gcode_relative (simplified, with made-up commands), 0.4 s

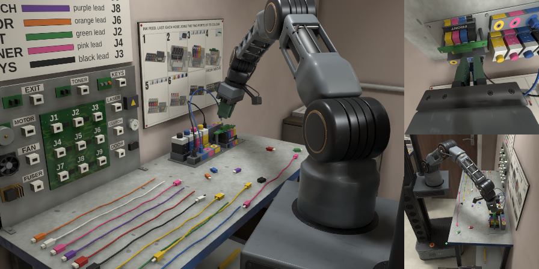R 473 -440 971, 31 0 -95, 11 99 4, 11. Base. Camera 4 690 1301, 42 -85 -32, -90 -44 0

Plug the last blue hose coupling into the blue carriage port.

G91 G1 X34.7 Y-7.1 Z-23.5 A-3.6 B-12.3 C-2.6 S0.0
